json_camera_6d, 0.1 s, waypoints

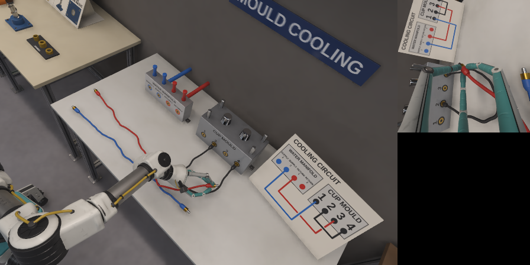R 44 210 1007, 74 34 58, -67 45 59, 15, tips 0 -13 199, 13 5 199, -13 5 199. Base. Camera 1030, 18 -56 -81
{"arm": {"position": [0.044, 0.210, 1.007], "rotation": [0.059, 0.826, -0.561, -0.667, 0.451, 0.593], "gripper": 0.015, "thumb": [0.000, -0.013, 0.199], "index": [0.013, 0.005, 0.199], "middle": [-0.013, 0.005, 0.199]}, "base": [0.000, 0.000, 0.000]}

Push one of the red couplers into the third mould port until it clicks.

{"arm": {"position": [0.052, 0.176, 1.045], "rotation": [0.366, 0.802, -0.472, -0.616, 0.589, 0.522], "gripper": 0.000, "thumb": [0.000, -0.010, 0.198], "index": [0.005, 0.002, 0.196], "middle": [-0.005, 0.003, 0.197]}, "base": [0.000, -0.001, 0.000]}
